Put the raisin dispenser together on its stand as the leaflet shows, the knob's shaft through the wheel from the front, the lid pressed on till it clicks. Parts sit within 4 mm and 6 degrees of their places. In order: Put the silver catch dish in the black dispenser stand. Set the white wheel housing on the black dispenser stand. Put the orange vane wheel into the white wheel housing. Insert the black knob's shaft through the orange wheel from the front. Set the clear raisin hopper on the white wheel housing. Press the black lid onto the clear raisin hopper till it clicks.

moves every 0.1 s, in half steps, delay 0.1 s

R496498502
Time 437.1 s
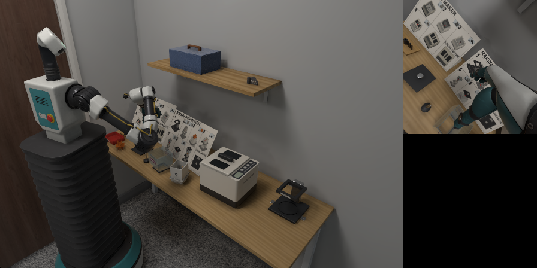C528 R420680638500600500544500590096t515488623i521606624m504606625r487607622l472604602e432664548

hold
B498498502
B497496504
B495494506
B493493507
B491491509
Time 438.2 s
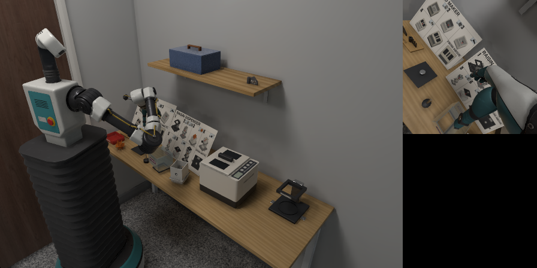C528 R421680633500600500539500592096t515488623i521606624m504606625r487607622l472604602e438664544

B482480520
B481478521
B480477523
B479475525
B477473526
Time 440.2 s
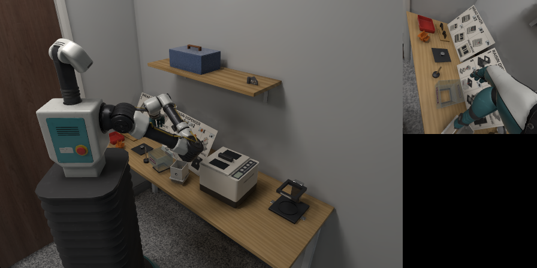C528 R436680600500600500495500600096t515488623i521606624m504606625r487607622l472604602e490664527

B468461538
B467461539
B467461539
B467462538
B468462537
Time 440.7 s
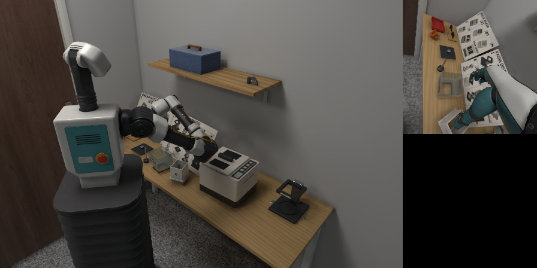C528 R442680593500600500482500598096t515488623i521606624m504606625r487607622l472604602e503664527

B468462537
B469463537
B469464536
B470464535
B470465535
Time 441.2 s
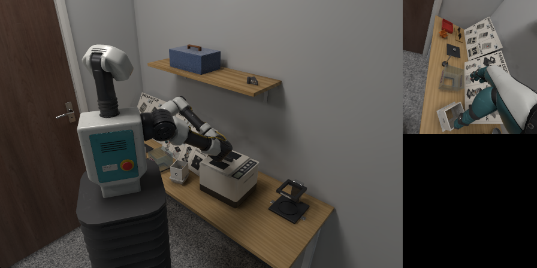C528 R450680585500600500469500595096t515488623i521606624m504606625r487607622l472604602e520664528

B471466534
B471466534
B472468532
B473469531
B475470529
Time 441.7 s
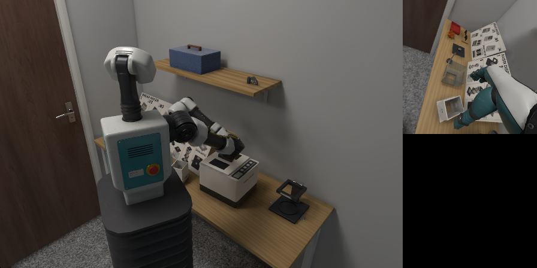C528 R459680579500600500457500590096t515488623i521606624m504606625r487607622l472604602e536664532

B475471529
B477473527
B477474526
B479476524
B480478523
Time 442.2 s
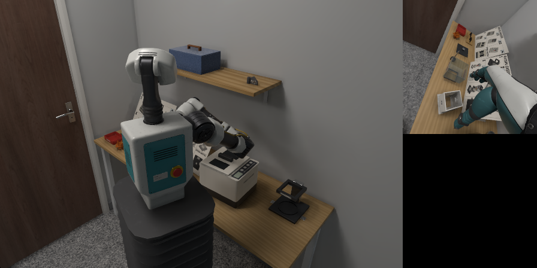C528 R465680576500600500449500586096t515488623i521606624m504606625r487607622l472604602e546664536

B482479521
B483480519
B484482518
B486484516
B488486514
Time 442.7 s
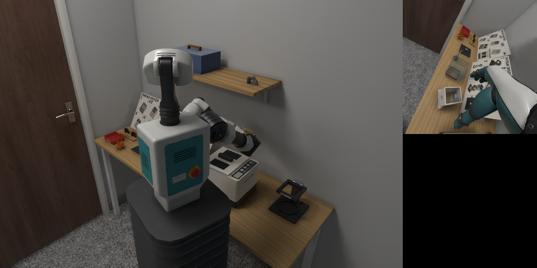C528 R470680574500600500443500582096t515488623i521606624m504606625r487607622l472604602e554664539

B489487513
B490490511
B492491509
B494493507
B496495505
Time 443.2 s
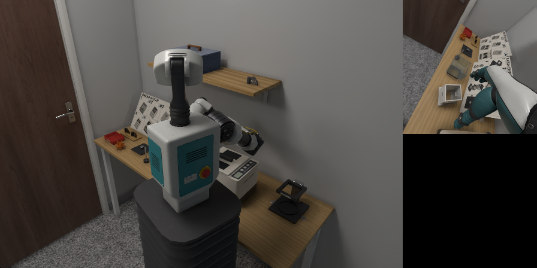C528 R473680572500600500440500580096t515488623i521606624m504606625r487607622l472604602e559664542

B497497503
hold
hold
hold
R497498497
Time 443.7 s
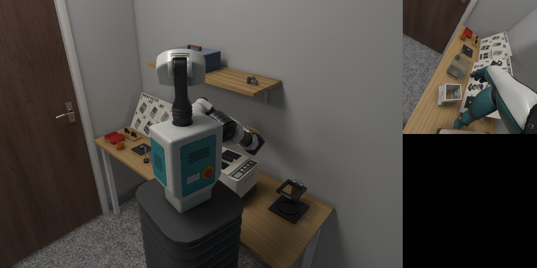C528 R474680572500600500439500580096t515488623i521606624m504606625r487607622l472604602e560664543

R494500492495502504500
R488506479487502510500
R480510465475506518500
R473512451462510523500
R468510438450514531500
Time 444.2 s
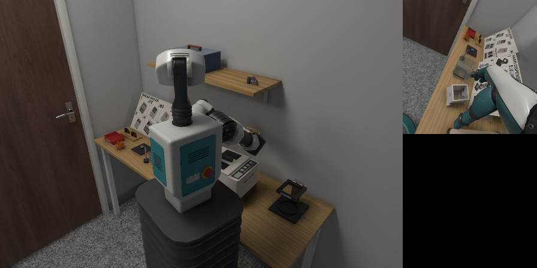C528 R471682568492599489441504581096t515488623i521606624m504606625r487607622l472604602e561664542

R466508428439520536500
R464498424429526538500
R463486422417532539500
R465474430410538538500
R468464444402546535500
